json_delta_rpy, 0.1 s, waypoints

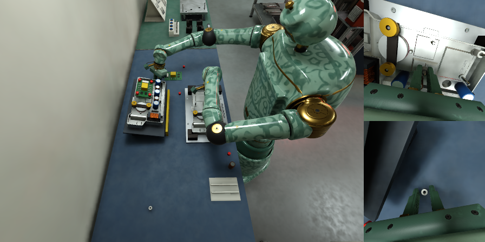R 679 -259 17, 22 22 -95, 70 -71 0, 24. L 373 -47 69, 0 0 -100, 1 -100 0, 13. Base. Camera 504 557 819, 1 -55 -84, -100 0 -1

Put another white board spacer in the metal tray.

{"right": {"position": {"x": 0.0, "y": -0.3, "z": 1.1}, "rotation": {"roll": 0.1, "pitch": 0.2, "yaw": 0.0}, "grip": 0.00}, "left": {"position": {"x": -0.1, "y": 0.8, "z": -0.8}, "rotation": {"roll": 0.4, "pitch": 0.2, "yaw": -0.5}, "grip": 0.24}, "base": {"forward": -0.1, "left": 0.0, "turn_left": 0.0}}
